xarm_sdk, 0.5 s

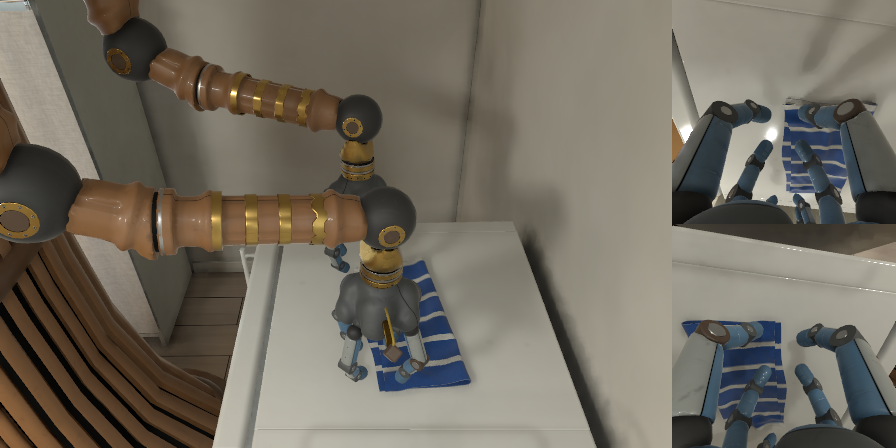R 596 -149 56, -5 0 -100, -79 61 4, 69, tips 0 -52 183, 37 0 179, 0 36 179, -42 1 180. L 566 90 60, -3 -11 -99, 61 78 -10, 57, tips 0 40 180, 37 0 179, 0 -37 179, -37 0 179. Camera 583 -698 768, -5 78 -62, 100 3 -5
right.set_servo_cartesian([596.1, -148.6, 56.5, 177.8, -1.5, -127.8])
right.set_gripper_position(298)
right.move_thumb(0.0, -51.7, 182.8)
right.move_index(36.6, -0.2, 178.7)
right.move_middle(-0.1, 36.4, 178.6)
right.move_ring(-41.5, 0.8, 180.3)
left.set_servo_cartesian([566.1, 89.5, 59.6, -174.0, 2.2, 142.1])
left.set_gripper_position(248)
left.move_thumb(0.0, 39.6, 179.7)
left.move_index(36.7, 0.0, 178.8)
left.move_middle(0.0, -37.0, 178.8)
left.move_ring(-36.7, -0.1, 179.0)

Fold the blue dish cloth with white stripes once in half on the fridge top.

right.set_servo_cartesian([576.9, -138.2, 147.2, 177.1, 0.6, -127.8])
right.set_gripper_position(296)
right.move_thumb(0.0, -44.7, 178.8)
right.move_index(44.0, -0.2, 178.8)
right.move_middle(-0.1, 44.6, 178.6)
right.move_ring(-44.8, 0.2, 178.5)
left.set_servo_cartesian([549.8, 74.5, 148.1, -176.4, 1.3, 142.2])
left.set_gripper_position(287)
left.move_thumb(0.0, 43.8, 178.8)
left.move_index(44.1, 0.0, 178.8)
left.move_middle(0.0, -44.3, 178.8)
left.move_ring(-43.9, -0.1, 179.0)
